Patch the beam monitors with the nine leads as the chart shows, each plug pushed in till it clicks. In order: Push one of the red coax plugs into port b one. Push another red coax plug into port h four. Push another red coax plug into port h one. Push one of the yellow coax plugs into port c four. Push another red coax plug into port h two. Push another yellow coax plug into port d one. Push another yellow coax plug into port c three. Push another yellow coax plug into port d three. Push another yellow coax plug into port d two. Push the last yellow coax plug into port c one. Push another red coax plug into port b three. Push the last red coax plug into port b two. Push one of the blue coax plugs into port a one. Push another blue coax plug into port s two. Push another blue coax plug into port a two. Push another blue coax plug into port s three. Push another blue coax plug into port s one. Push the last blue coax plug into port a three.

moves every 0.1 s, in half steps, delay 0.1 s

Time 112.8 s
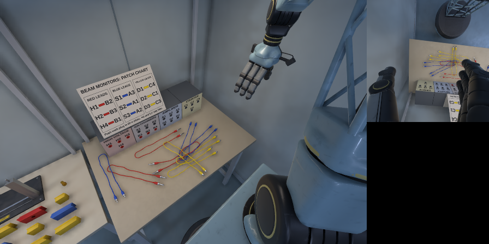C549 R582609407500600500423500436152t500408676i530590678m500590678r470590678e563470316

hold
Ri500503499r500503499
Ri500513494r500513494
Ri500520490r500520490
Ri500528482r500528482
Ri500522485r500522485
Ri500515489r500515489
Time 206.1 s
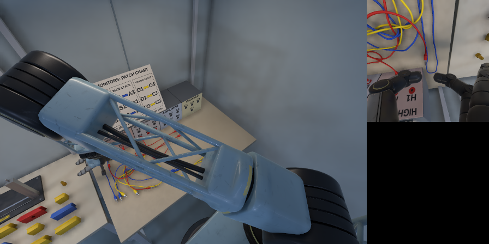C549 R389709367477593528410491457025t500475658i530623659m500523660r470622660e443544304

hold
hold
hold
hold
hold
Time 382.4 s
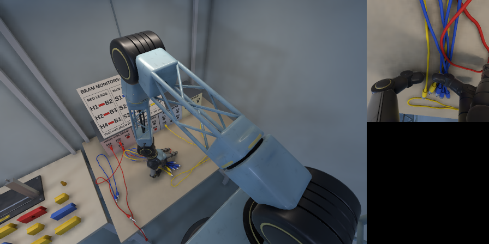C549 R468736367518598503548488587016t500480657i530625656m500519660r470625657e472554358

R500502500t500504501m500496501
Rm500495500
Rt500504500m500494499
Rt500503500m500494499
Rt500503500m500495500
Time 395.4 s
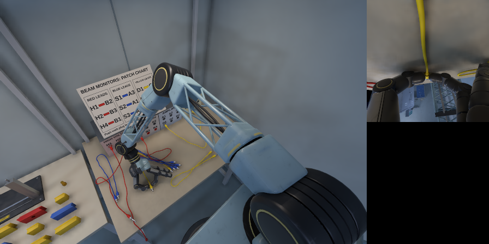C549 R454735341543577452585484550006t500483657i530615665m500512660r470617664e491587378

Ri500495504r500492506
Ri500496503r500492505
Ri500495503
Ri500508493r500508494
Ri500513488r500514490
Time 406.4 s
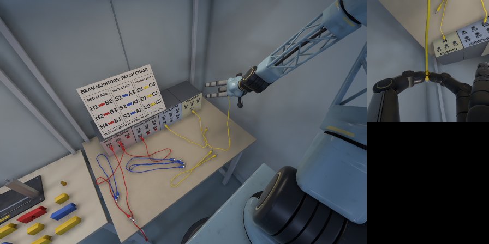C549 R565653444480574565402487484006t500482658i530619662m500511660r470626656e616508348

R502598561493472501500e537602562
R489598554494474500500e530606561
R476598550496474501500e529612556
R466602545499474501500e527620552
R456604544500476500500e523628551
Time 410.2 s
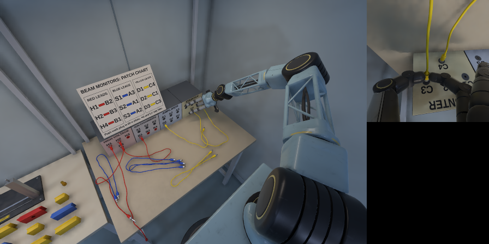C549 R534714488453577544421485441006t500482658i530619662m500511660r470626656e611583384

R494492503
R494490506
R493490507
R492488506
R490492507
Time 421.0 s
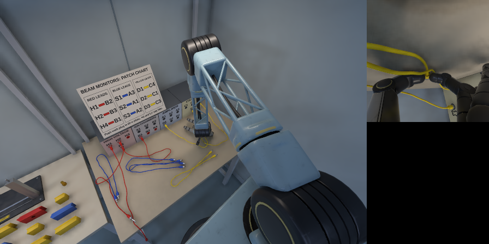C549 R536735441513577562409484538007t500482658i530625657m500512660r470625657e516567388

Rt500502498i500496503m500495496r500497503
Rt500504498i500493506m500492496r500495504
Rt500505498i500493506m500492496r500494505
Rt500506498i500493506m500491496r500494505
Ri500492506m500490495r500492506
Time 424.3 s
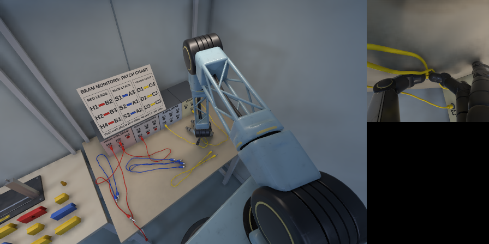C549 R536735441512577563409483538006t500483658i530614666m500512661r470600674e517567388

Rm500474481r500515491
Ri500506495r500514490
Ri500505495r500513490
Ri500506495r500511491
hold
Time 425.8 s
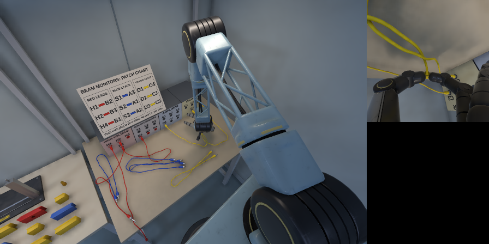C549 R537720441513577562409484538006t500483658i530624658m500512661r470626656e517553385

hold
hold
hold
R484488501
R466480500500498500500
R441478497500482500500
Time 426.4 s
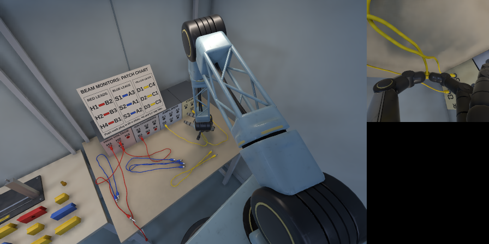C549 R535719442512577563409484538006t500483658i530624658m500512661r470626656e514551384

R426486492500462500500
R428492496500446500500
R435498500500436500500e562496519
R443506506499432501500e582504528
R449510512500432503500
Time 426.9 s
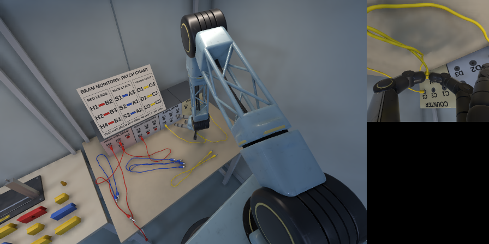C549 R517717441489577563401485500006t500483658i530624658m500512661r470626656e522549385

R453518516500436503500
R459524524500440503500
R463530531497444503500
R465534541499454501500
R462534550500468503500
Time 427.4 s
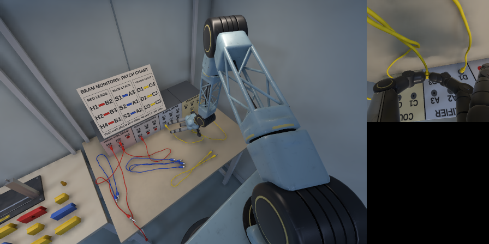C549 R505723447459577548414485451006t500483658i530624658m500512661r470626656e539557391

R465528544500482503500e541548515
R475518534
R487508518
R493502507
hold
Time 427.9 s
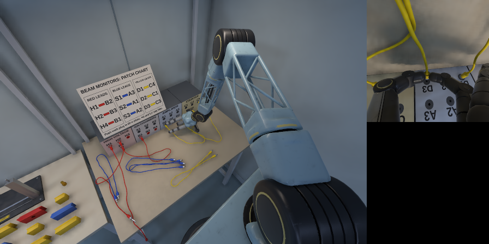C549 R499728455453577543420484442006t500483658i530624658m500512661r470626656e543564393

hold
R499500499
R499500499
hold
hold
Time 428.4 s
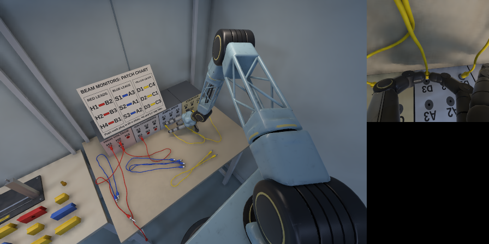C549 R498728455453577543420484442006t500483658i530624658m500512661r470626656e543564393

hold
R497498503
R494496506
R493494507
R493496507
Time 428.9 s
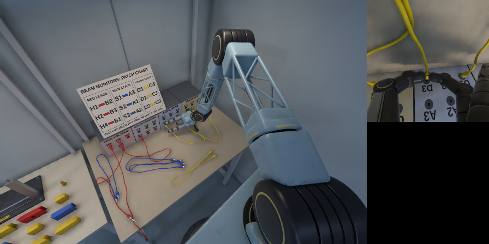C549 R498727456453577543420484442006t500483658i530624658m500512661r470626656e543564393

R493496507
R494498506
R496498507
R496498507
R494498509
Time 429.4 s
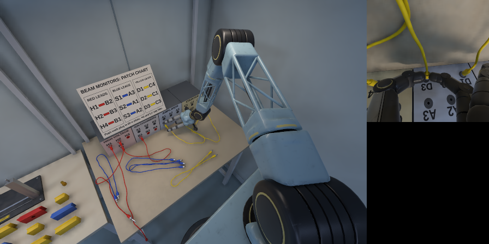C549 R496727458453577543420484442006t500483658i530624658m500512661r470626656e542564393

R494500509
R493500507
R493498507
R493498510
R490498510
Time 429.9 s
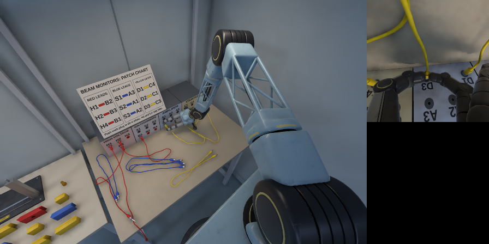C549 R495727460453577543420484442006t500483658i530624658m500511661r470626656e542564393

R490498510
R489496511
R487498513
R486498514
R486498514
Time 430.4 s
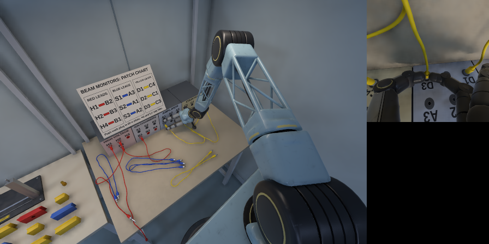C549 R494727461453577543420484442006t500483658i530624658m500512661r470627655e542565394

R486498514r500502498
R483498517r500505495
R482498518
R500500500500500500500
hold
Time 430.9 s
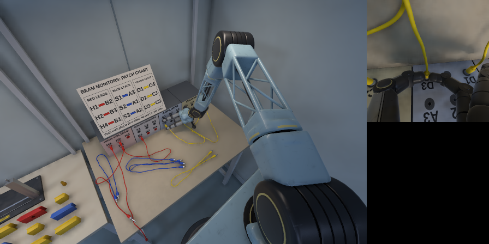C549 R494726462453577543421484441006t500482658i530624658m500511660r470631651e543565394

hold
hold
hold
hold
R500498497t500510494i500501499m500485491r500498502
Rt500501499i500501500m500498499r500500501
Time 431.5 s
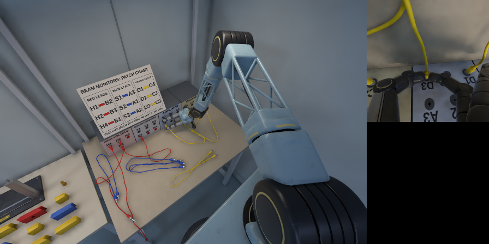C549 R494727462453577543420484442006t500482659i530624658m500511660r470632650e542565394

R500498497t500499500m500501500
Rr500500501
Rt500498500m500502500r500501499
Ri500499501m500502500
Rt500495500i500499501m500505500r500500501
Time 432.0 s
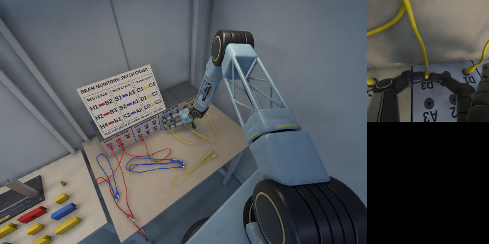C549 R494726461453577543420484442008t500481658i530624657m500512660r470631651e542565394

Rt500493500i500501500m500509500r500498502
Rm500509500r500496504
Rt500497500
Rr500496504
Rt500501500r500495504
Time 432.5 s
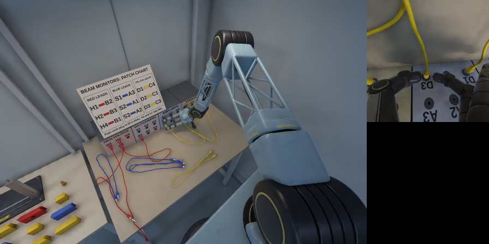C549 R494726461453577543421484441025t500474658i530624658m500522660r470628654e543565394

Rr500495504
Rr500495504
Rr500496504
Rr500495504
Rr500495505
Rr500496504
R506496494r500496504
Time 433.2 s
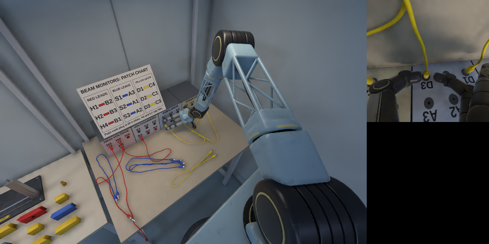C549 R494726461452577543421484441024t500475658i530624658m500522660r470625657e543565394

R515490479
R529470459500504500500r500498502
R542440440499506499500r500502498
R548426432497516497500r500503497
R545440426496530496500
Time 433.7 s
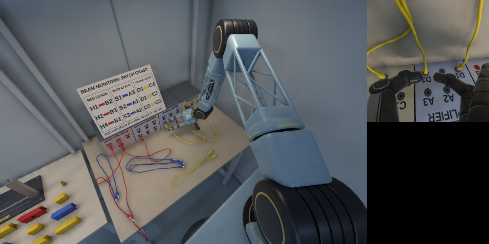C549 R502716450455577545418484446024t500475658i530624658m500523660r470622660e541551390

R542460426491542494500r500504496
R542474426490552493500
R548484423490558493500e411458462
R550496418489564492500
R555500413484572493500
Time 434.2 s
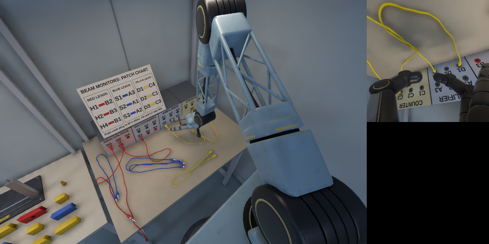C549 R514710431481583553402485488024t500475658i530624658m500523660r470621660e522538381

R557502408483578494500
R562500404483582497500
R563500402483582500500e439484465
R569500396483582503500e463482475
R573500392483580503500e486484486
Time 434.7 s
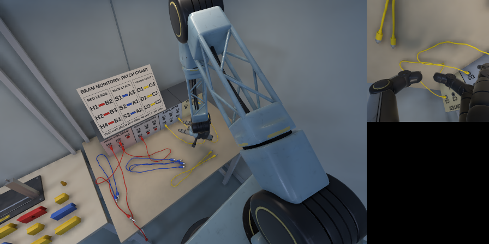C549 R533710404516591539422488561024t500476658i530624658m500523660r470622660e508532373

R569500396486568503500e506488497
R558502411489552503500e518492504
R543502433492536503500e521496507
R531500455494522503500e517498506
R515500476e510500504
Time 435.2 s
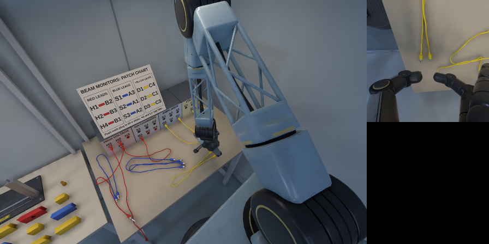C549 R544709387525593526447490585024t500476658i530624658m500523660r470622660e513530375

hold
hold
hold
R500500500500502500500
hold
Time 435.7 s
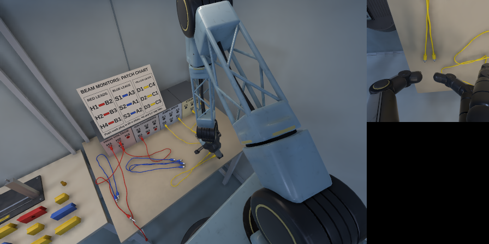C549 R545710385525594525448491585024t500476658i530624658m500523660r470622660e514530375

hold
R504516501504500496500
R507536504510502490500
R509556506515504482500e444586514
R507566507522506474500e441608517
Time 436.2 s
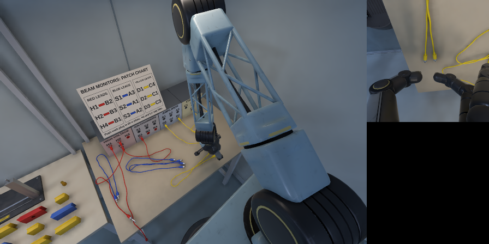C549 R546716386531590530450489586024t500476658i530624658m500523660r470622660e508539377

R510572504525508472500e427626509
R510576504522506474500e421630498
R504574504518504479500
R503560503
R501538501
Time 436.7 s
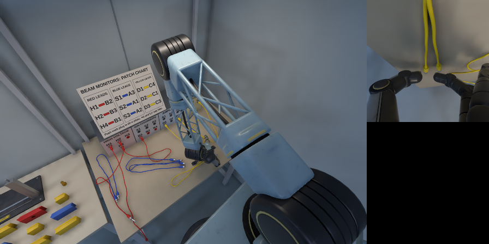C549 R548733388548577541451485586024t500476658i530624658m500523660r470622660e492568377

R503518500
R500508500
R499508501500500500500
R499506501t500499500m500502502
hold
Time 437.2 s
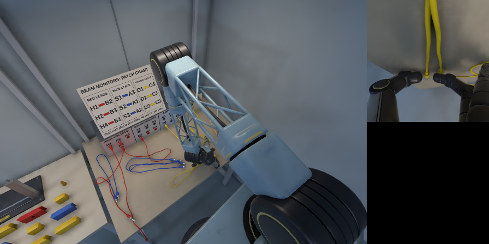C549 R549735388548577542451483586022t500476658i530624658m500521659r470622660e492570377

hold
hold
R500508500t500499500m500503503
hold
hold
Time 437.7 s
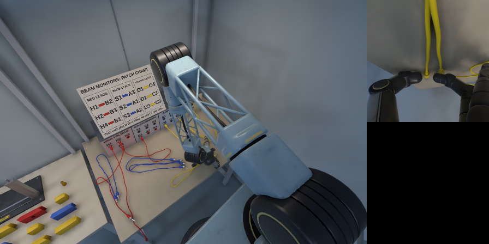C549 R549735388548577542452483586023t500476657i530624658m500522659r470622660e492570377

Rm500503503
hold
R499508501m500504504
Rt500503501m500498502r500503497
Rt500505501m500496501
hold
Rt500504500m500496501
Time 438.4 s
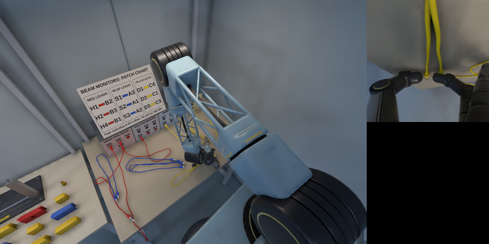C549 R549735388548577542452483586017t500479658i530624658m500519659r470621660e492570377

Rt500503500m500496501
Rt500503500
Rt500503500m500497501
Rt500503500m500497501
Rt500500501m500497501
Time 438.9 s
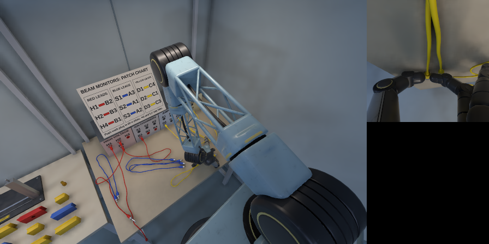C549 R548735388548577542451483586007t500483658i530624658m500513659r470621661e492570377

Rt500504498i500499500m500493497r500502498
Rt500510494i500496503m500484491r500499501
Rt500515490i500493506m500477485r500495504
Ri500493506r500493505
Rt500516490i500494504m500476485r500492506
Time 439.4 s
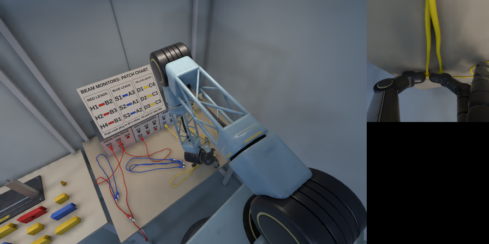C549 R548735388548577542451483586006t500483658i530616665m500513659r470617664e492570377

Ri500495504r500492505
Ri500495503r500492505
Ri500493504m500476484
Ri500507495r500509494
Ri500514489r500514490
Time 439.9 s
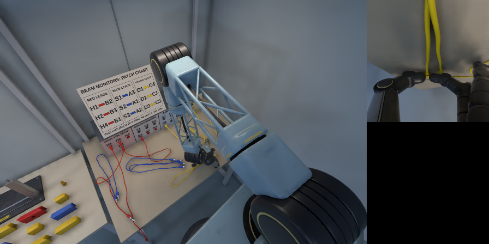C549 R548735388548577542452483586006t500483658i530611668m500513659r470606671e492570377

Rr500514490
Ri500512489r500510492
Ri500505495r500508493
Ri500501499
hold
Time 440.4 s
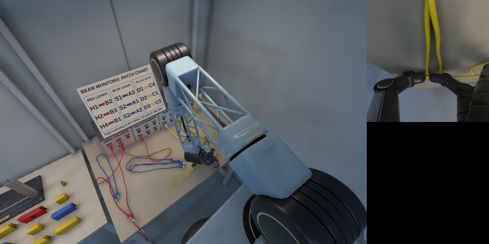C549 R548735388548577542451483586006t500483658i530626656m500513659r470624657e492570377

hold
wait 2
R500480500
R496450499500500497500
R490406499503502489500e466420461
R484380493507504479500e443408438
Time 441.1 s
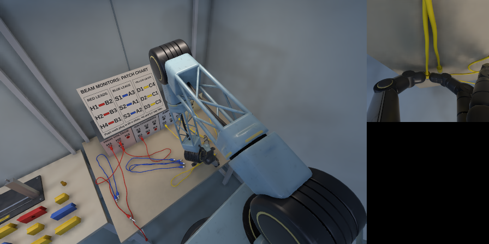C549 R548726388550575543451484586006t500483658i530624658m500513659r470626656e489561374

R476366496510504470500e437404427
R472366497511506463500e439420423
R470364496515506456500e437436421
R469364492518506450500
R465362490520506446500
